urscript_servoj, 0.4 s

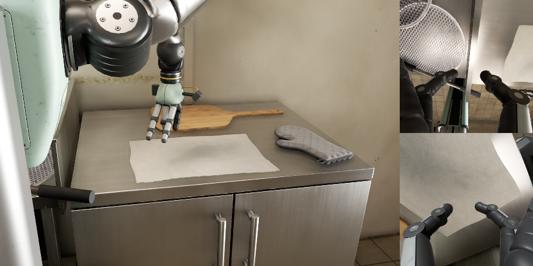R joints -41 130 17 116 -50 13 -6, 458 -387 109, 1 0 -100, -84 54 -1, 36, tips 0 -32 145, 23 102 130, 0 22 146, -23 102 130. L joints 129 -6 -123 75 -64 46 -99, 557 -53 280, 0 0 -100, 0 -100 0, 36, tips 0 32 145, 23 -99 132, 0 -21 146, -23 -99 132. Torso joints 787. Camera -601 -224 521, 91 -21 -37, -22 -97 2
servoj([-0.7186, 2.2742, 0.3034, 2.0170, -0.8724, 0.2330, -0.1072]) # right
rq_move(183) # right
set_thumb([0.000, -0.032, 0.145]) # right
set_index([0.023, 0.102, 0.130]) # right
set_middle([0.000, 0.022, 0.146]) # right
set_ring([-0.023, 0.102, 0.130]) # right
servoj([2.2447, -0.1094, -2.1423, 1.3156, -1.1103, 0.8040, -1.7242]) # left
rq_move(183) # left
set_thumb([0.000, 0.032, 0.145]) # left
set_index([0.023, -0.099, 0.132]) # left
set_middle([0.000, -0.021, 0.146]) # left
set_ring([-0.023, -0.099, 0.132]) # left
set_torso([0.787])

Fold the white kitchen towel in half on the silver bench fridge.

servoj([-0.7981, 2.3174, 0.3126, 2.0273, -0.7945, 0.1822, -0.2699]) # right
rq_move(182) # right
set_thumb([0.000, -0.028, 0.145]) # right
set_index([0.023, 0.102, 0.129]) # right
set_middle([0.000, 0.026, 0.147]) # right
set_ring([-0.023, 0.102, 0.129]) # right
rq_move(180) # left
set_thumb([0.000, 0.030, 0.145]) # left
set_index([0.023, -0.103, 0.129]) # left
set_middle([0.000, -0.024, 0.146]) # left
set_ring([-0.023, -0.103, 0.129]) # left
